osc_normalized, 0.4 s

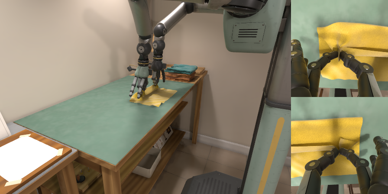R 521 -109 876, 6 0 -100, 1 -100 0, 0, tips 0 -10 146, 23 78 145, 0 6 148, -23 78 145. L 523 64 875, 6 0 -100, 1 -100 0, 0, tips 0 8 146, 23 -87 141, 0 -9 147, -23 -80 144. Base. Camera 42 884 1207, 46 -81 -36, -87 -49 -1

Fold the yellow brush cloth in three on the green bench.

[-0.008, 0.004, 0.017, 0.000, 0.000, 0.000, 1.00, 0.000, 0.000, 0.000, 0.000, 0.000, 0.000, 0.000, 0.000, 0.000, 0.000, 0.000, 0.000, -0.001, 0.003, 0.022, 0.007, -0.015, -0.012, 1.00, 0.000, 0.000, 0.000, 0.000, 0.000, 0.000, 0.000, 0.000, 0.000, 0.000, 0.000, 0.000, 0.000, 0.000, 0.000]
